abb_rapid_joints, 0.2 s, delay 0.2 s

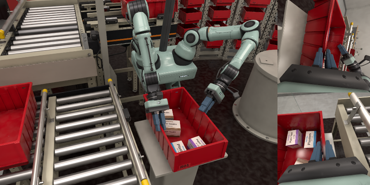R joints -9 24 -20 120 4 -21 155, 470 -254 139, 73 -4 -68, 4 -99 11, 16. L joints 35 49 56 110 127 -10 51, 433 -25 152, 36 -73 -58, 1 -62 79, 13. Torso joints 280. Camera 1016 -524 787, -76 24 -60, 29 96 0
T_ROB_R: MoveAbsJ [-8.7,24.0,-19.7,119.8,4.0,-21.0,154.8], vmax, fine, tool0;
T_ROB_R: g_MoveTo 16.0;
T_ROB_L: MoveAbsJ [34.7,49.0,56.4,110.1,127.1,-9.6,50.9], vmax, fine, tool0;
T_ROB_L: g_MoveTo 13.1;
Set_torso [280.3];

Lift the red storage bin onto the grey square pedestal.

T_ROB_R: MoveAbsJ [-9.0,26.0,-20.0,119.7,8.3,-23.5,151.4], vmax, fine, tool0;
T_ROB_R: g_MoveTo 0.1;
T_ROB_L: MoveAbsJ [34.3,49.4,55.0,110.3,126.4,-8.4,50.8], vmax, fine, tool0;
T_ROB_L: g_MoveTo 0.3;
